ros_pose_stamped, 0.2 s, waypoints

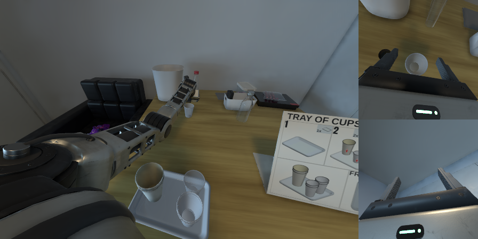R 83 -426 835, 23 -2 97, -50 -86 10, 97. L 717 449 126, 61 39 -69, 53 -85 0, 99. Base. Head 38 35. Camera 109 54 472, 65 50 -57, 62 -79 0
right_pose: {position: {x: 0.0834, y: -0.4255, z: 0.8345}, orientation: {x: 0.113, y: 0.021, z: 0.958, w: 0.262}}
right_gripper: {position: 0.0972}
left_pose: {position: {x: 0.7169, y: 0.4490, z: 0.1265}, orientation: {x: -0.884, y: -0.254, z: -0.376, w: 0.110}}
left_gripper: {position: 0.0992}
base: {forward: 0.0000, left: 0.0000, turn_left: 0.000}
head: {pan: 0.663, tilt: 0.611}

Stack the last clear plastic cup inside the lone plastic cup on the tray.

right_pose: {position: {x: 0.0835, y: -0.4252, z: 0.8349}, orientation: {x: 0.113, y: 0.021, z: 0.958, w: 0.262}}
left_pose: {position: {x: 0.7173, y: 0.4476, z: 0.1100}, orientation: {x: -0.885, y: -0.252, z: -0.376, w: 0.109}}
base: {forward: -0.0007, left: 0.0001, turn_left: 0.000}
